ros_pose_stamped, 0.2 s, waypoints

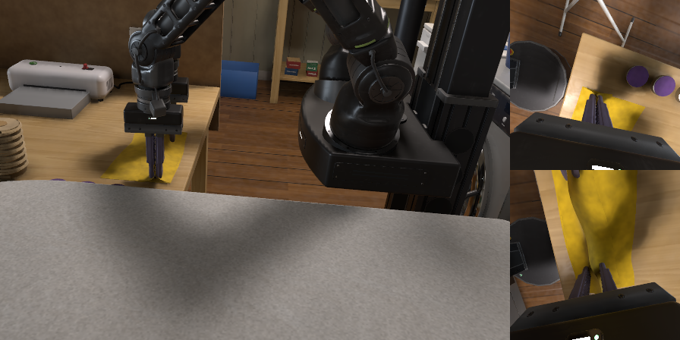R 505 26 18, -1 0 -100, 99 11 -1, 22. L 487 205 19, 0 1 -100, 99 10 0, 2. Camera 274 1064 509, 0 -88 -48, -100 -5 7
right_pose: {position: {x: 0.5050, y: 0.0257, z: 0.0180}, orientation: {x: -0.668, y: -0.744, z: 0.003, w: 0.003}}
right_gripper: {position: 0.0216}
left_pose: {position: {x: 0.4867, y: 0.2052, z: 0.0189}, orientation: {x: -0.670, y: -0.743, z: -0.002, w: 0.004}}
left_gripper: {position: 0.0025}

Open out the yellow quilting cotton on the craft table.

right_pose: {position: {x: 0.5049, y: 0.0256, z: 0.0185}, orientation: {x: -0.668, y: -0.744, z: 0.003, w: 0.003}}
left_pose: {position: {x: 0.4867, y: 0.2054, z: 0.0188}, orientation: {x: -0.670, y: -0.743, z: -0.002, w: 0.004}}
left_gripper: {position: 0.0061}
